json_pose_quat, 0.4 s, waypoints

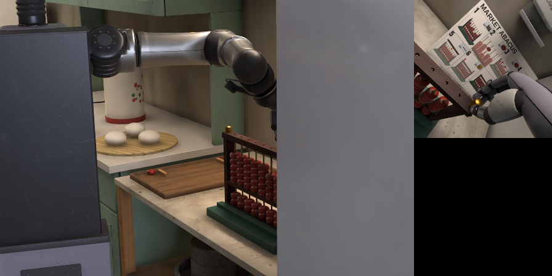R -218 -518 238, 0 0 -100, 27 -96 0, 7, tips 12 30 104, 20 49 105, 5 50 105, -8 36 47. Base. Camera -1583 -54 628, 95 -20 -25, -22 -98 -3
{"arm": {"position": [-0.218, -0.518, 0.238], "rotation": [0.001, -0.991, -0.134, 0.002], "gripper": 0.007, "thumb": [0.012, 0.030, 0.104], "index": [0.020, 0.049, 0.105], "middle": [0.005, 0.050, 0.105], "ring": [-0.008, 0.036, 0.047]}, "base": [0.000, 0.000, 0.000]}

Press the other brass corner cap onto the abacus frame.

{"arm": {"position": [-0.218, -0.518, 0.241], "gripper": 0.000, "thumb": [0.014, 0.038, 0.101], "index": [0.018, 0.042, 0.103], "middle": [0.005, 0.044, 0.103]}}
